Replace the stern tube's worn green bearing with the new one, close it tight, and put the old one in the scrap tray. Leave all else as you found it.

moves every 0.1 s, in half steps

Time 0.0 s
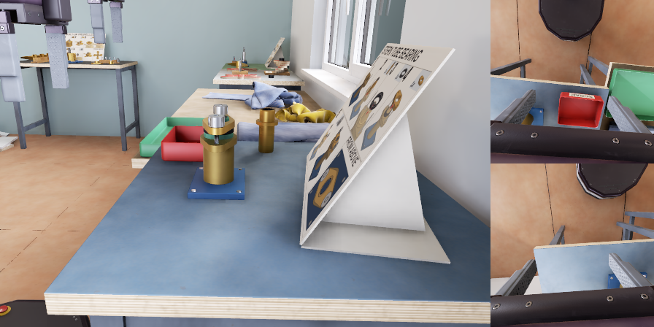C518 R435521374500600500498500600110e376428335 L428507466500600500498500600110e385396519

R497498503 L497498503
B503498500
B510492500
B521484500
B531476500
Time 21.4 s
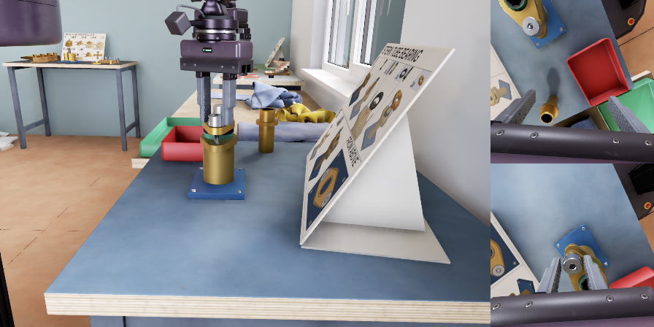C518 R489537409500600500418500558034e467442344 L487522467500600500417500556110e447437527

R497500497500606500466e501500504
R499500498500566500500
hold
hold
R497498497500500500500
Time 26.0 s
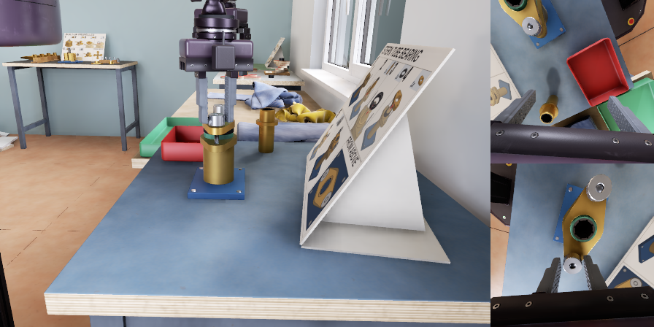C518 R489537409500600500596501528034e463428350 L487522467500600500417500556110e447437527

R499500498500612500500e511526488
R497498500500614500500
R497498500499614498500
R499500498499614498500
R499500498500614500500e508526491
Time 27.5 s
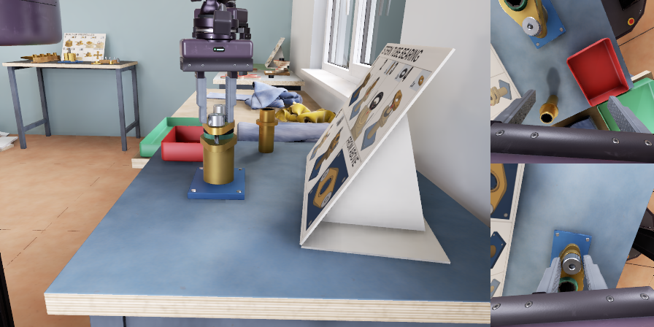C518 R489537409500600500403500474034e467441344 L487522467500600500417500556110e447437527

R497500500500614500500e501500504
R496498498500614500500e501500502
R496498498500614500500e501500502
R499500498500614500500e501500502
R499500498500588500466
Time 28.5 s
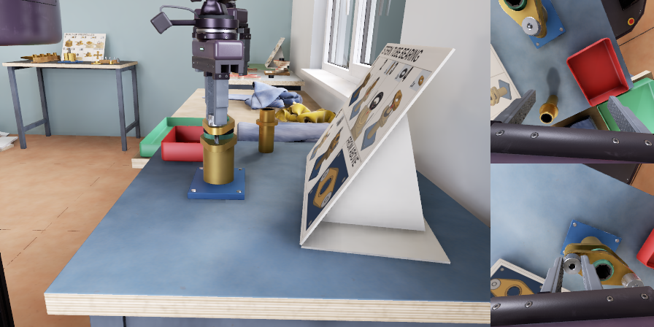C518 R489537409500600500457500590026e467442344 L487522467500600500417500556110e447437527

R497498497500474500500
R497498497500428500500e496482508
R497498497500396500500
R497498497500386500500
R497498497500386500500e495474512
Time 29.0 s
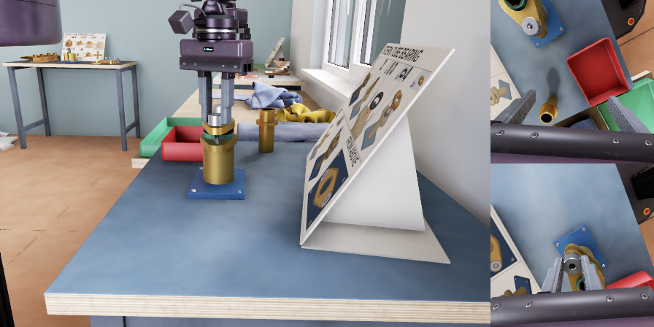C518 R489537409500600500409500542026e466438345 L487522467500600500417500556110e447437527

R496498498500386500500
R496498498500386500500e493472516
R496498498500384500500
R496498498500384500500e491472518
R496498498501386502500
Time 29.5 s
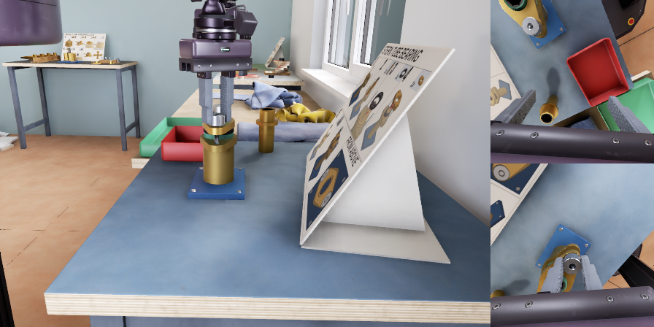C518 R489537409500600500428500431026e464430349 L487522467500600500417500556110e447437527

R496498498500386500500e491474520
R496498498500386500500
R496498498500386500500e496488514
R496498498500386500500
R496498498500386500500e501500504
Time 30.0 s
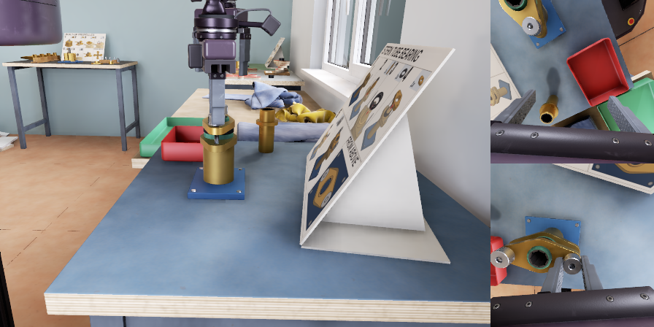C518 R489537410500600500528500404026e462424353 L487522467500600500417500556110e447437527

R496498498500386500500e503506500
R496498498500386500500e501504502
R497498497500386500500e503504500
R497498497500386500500
R497498497500386500500e503502503
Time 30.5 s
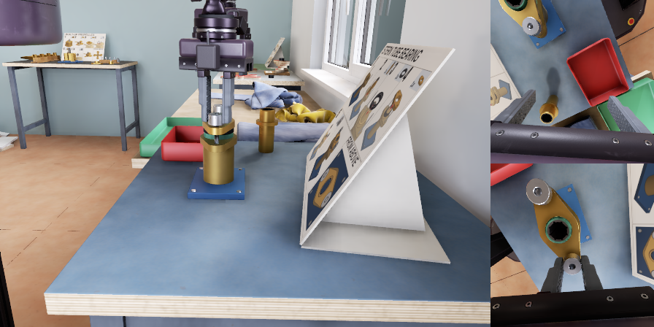C518 R489537410500600500598500481026e461424353 L487522467500600500417500556110e447437527

R497498497500386500500e503506500
R497498497500386500500e503504500
R497498497500386500500e503504503
R497498497500386500500e501500504
R497498497500412500510
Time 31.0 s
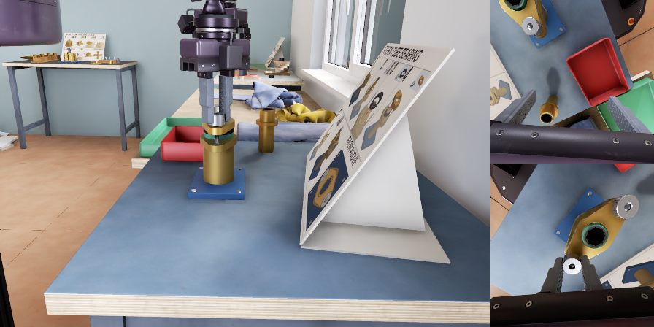C518 R489537410500600500565500576026e462424353 L487522467500600500417500556110e447437527

R497498497500458500508
hold
hold
hold
hold
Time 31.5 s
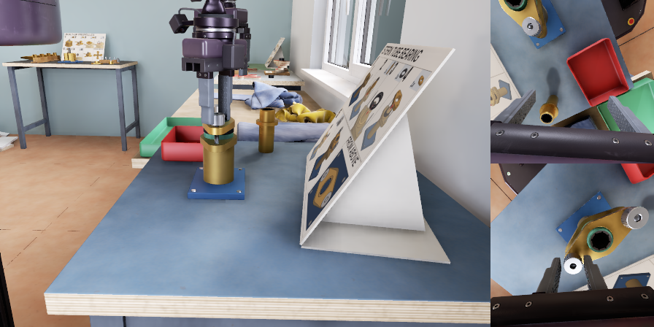C518 R489537409500600500556500583034e461423353 L487522467500600500417500556110e447437527

R497500500500526500500
R497500500500572500500
R499500498500604500500
R499498498500614500500
R499498498500614500500
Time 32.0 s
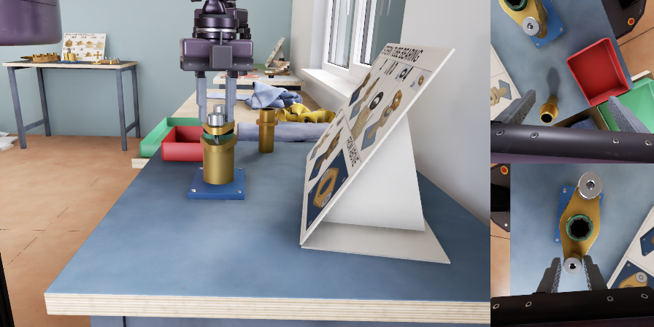C518 R489537409500600500599500517034e464429350 L487522467500600500417500556110e447437527

R497498497500614500500
R496500498500614500500e510526490
R497500500499612498500
R497498500499614498500
R499498498500614500500
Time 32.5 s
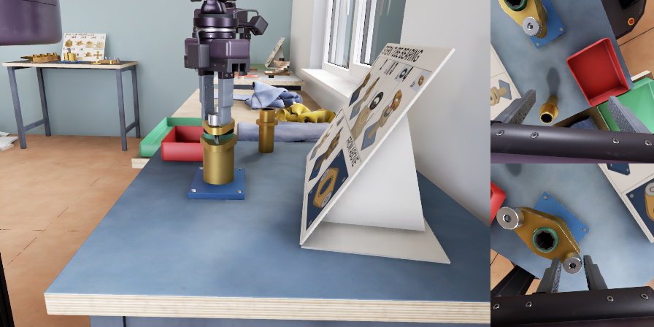C518 R489537409500600500569500428034e466436346 L487522467500600500417500556110e447437527

R497500497500614500500e506526492
R497500497500614500500
R497498500500614500500e505518496
R499500498500614500500e501502502
R499498498499614498500
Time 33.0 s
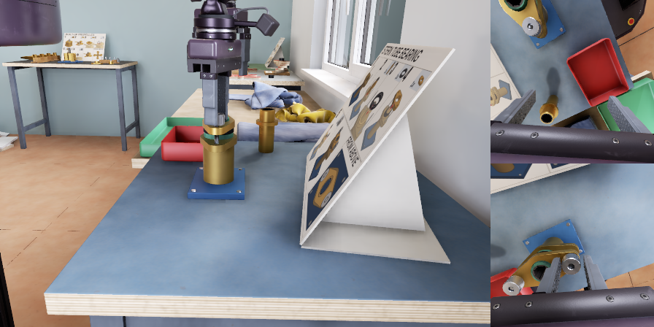C518 R489537409500600500467500405034e467441343 L487522467500600500417500556110e447437527

R497498500500612500500e501498504
R497500500500612500500
R499498498500614500500e501500504
R499500498500616500500e501498507
R497498500500614500500e501500504
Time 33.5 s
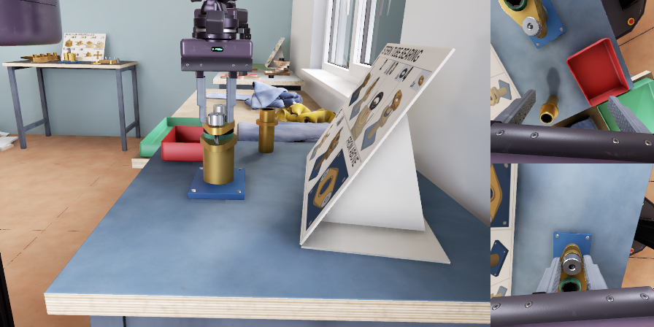C518 R489537409500600500400500496034e467441344 L487522467500600500417500556110e447437527

R497498500500614500500e501500504
R497498497500614500500
R497498497500614500500e501500504
R497500497500614500500
R497500500500588500500e503508500
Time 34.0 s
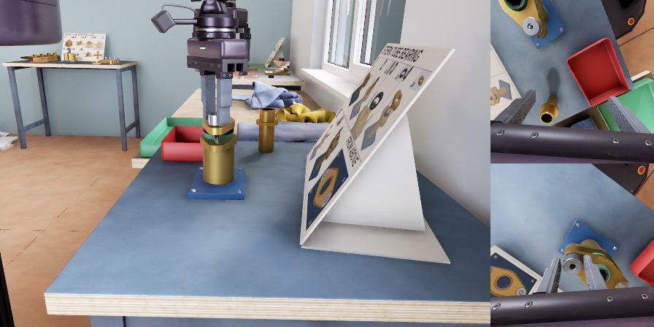C518 R489537409500600500448500585034e467442343 L487522467500600500417500556110e447437527

R499500498500542500500
hold
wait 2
R496498498500500500466
hold
hold
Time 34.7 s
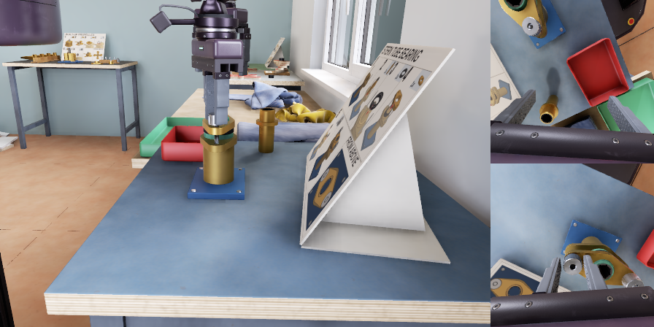C518 R489537409500600500457500590034e467442343 L487522467500600500417500556110e447437527

hold
hold
hold
R499500498500474500500
R499500498500428500500
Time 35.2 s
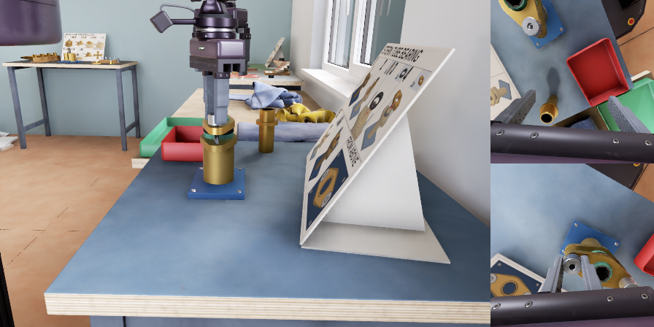C518 R489537409500600500450500587026e467442344 L487522467500600500417500556110e447437527

R499500498500396500500e496478511
R499500498500386500500
R499500498500386500500
R497500500500386500500e493472514
R497500500500386500500
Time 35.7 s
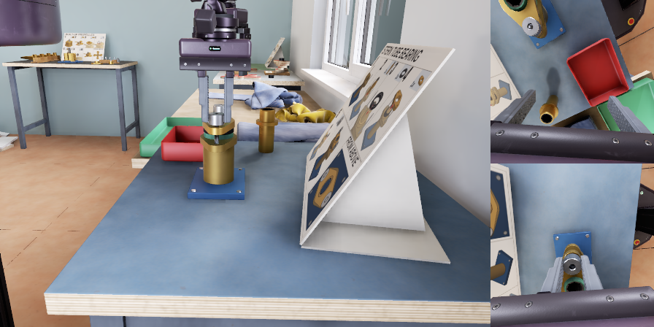C518 R489537409500600500401500489026e465435346 L487522467500600500417500556110e447437527

R497500500500386500500
R497500500500386500500e493474516
R496500498500386500500
R494500499500386500500
R494500499498386501500e491474523
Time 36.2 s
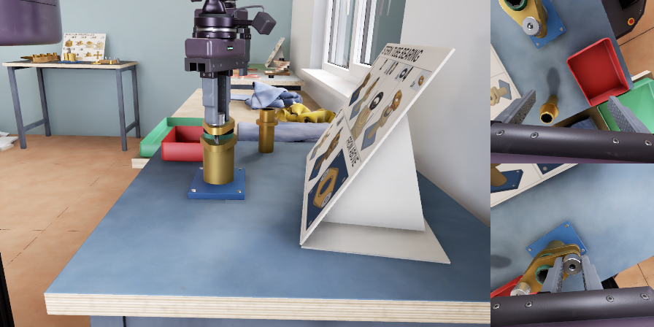C518 R489537409500600500464500407026e463428350 L487522467500600500417500556110e447437527

R494500499500386500500
R495500497500386500500e496490511
R495500497498386501500e503502503
R495500497500386500500e503502503
R495500497500386500500e503504500
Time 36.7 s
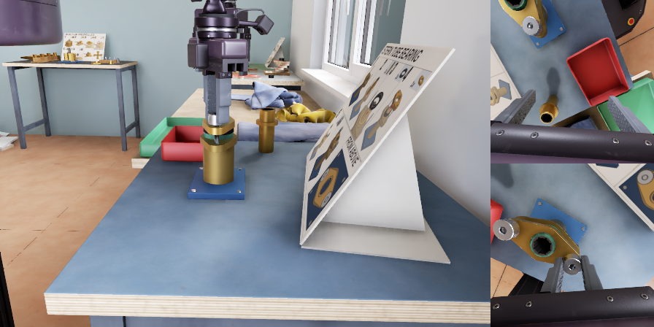C518 R489536410500600500566500425026e462424353 L487522467500600500417500556110e447437527

R495500497500384500500e501502504
R495500497500386500500e503504503
R496500495500386500500e503504503
R496500495500386500500e503502503
R496500495500386500500e503506500
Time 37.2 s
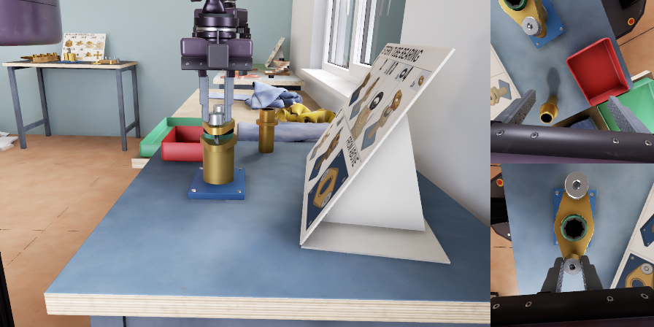C518 R489536410500600500597500524026e461424353 L487522467500600500417500556110e447437527

R496500495500386500500e503506500
R498500494500386500500e503506500
R499500496500412500510
R499500496500460500508
hold
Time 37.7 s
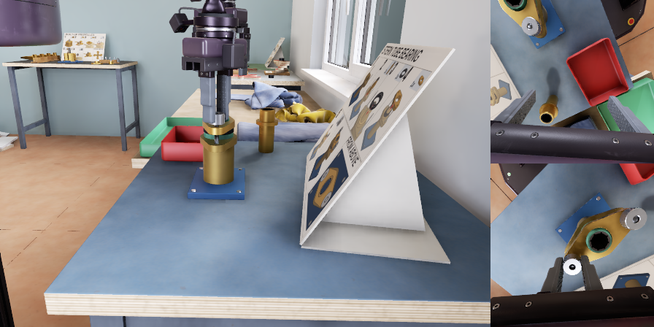C518 R489536410500600500556500583026e461423353 L487522467500600500417500556110e447437527

hold
hold
hold
R497498500502526499500
R497498500500572500500
